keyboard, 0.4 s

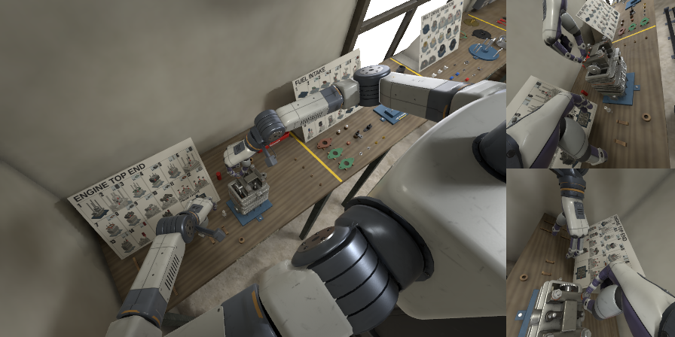R -54 720 441, 0 100 0, -98 0 -20, 1, tips 15 35 123, 16 57 125, 6 45 63, -10 42 56, -22 41 51. L -152 781 296, 0 100 0, -22 0 -98, 81, tips 15 2 124, 24 -95 125, 6 -95 125, -10 -40 66, -22 -39 59. Base. Camera 950, 0 84 54, 100 0 0

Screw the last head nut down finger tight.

R> s1 e40 x1 ring 0 2 -1 little -1 2 -1
